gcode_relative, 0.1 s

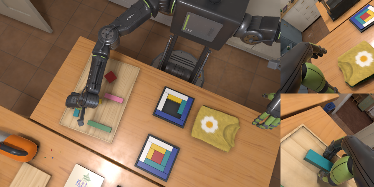R 653 -421 28, 1 -5 -100, 22 -97 5, 33, tips 15 23 124, 23 70 125, 6 71 126, -10 40 66, -21 39 59. L 384 328 291, 0 0 -100, -100 0 0, 96, tips 15 12 123, 21 -106 124, 4 -106 125, -13 -107 122, -28 -104 102. Base. Camera 692 -32 1014, -24 -12 -96, -41 91 -1

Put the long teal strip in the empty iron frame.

T1 G91 G1 X0.0 Y0.0 Z0.0 A0.0 B0.0 C0.0 S30.7
T1 M100 (thumb) -0.1 2.5 -0.2
T1 M100 (index) 0.0 -1.5 0.0
T1 M100 (middle) 0.0 -2.9 -0.5
